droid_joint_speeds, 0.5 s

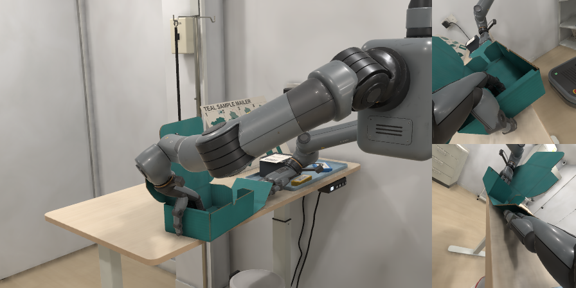R joints 32 49 -52 87 102 -37 -58, 562 -127 854, 9 25 -97, 35 90 26, 28, tips 58 103 74, 33 142 96, 6 153 101, -22 144 97. L joints 34 58 -43 86 99 -67 -64, 540 267 903, -7 3 -100, -13 99 4, 59, tips 17 -8 123, 27 -84 124, 6 -83 123, -15 -79 121. Torso joints 767. Base. Camera -393 1074 1392, 70 -69 -21, -71 -71 -3

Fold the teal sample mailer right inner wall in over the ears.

[0.03, 0.06, -0.04, 0.15, -0.11, 0.04, 0.20, 0.70, 0.000, 0.000, 0.000, 0.000, 0.002, 0.000, 0.000, 0.000, 0.000, 0.000, 0.000, 0.000, 0.00, 0.00, 0.00, 0.00, 0.00, 0.00, 0.00, 0.39, 0.000, 0.000, 0.000, 0.000, 0.000, 0.000, 0.000, 0.000, 0.000, 0.000, 0.000, 0.000, 0.000, 0.000, 0.000, 0.000]
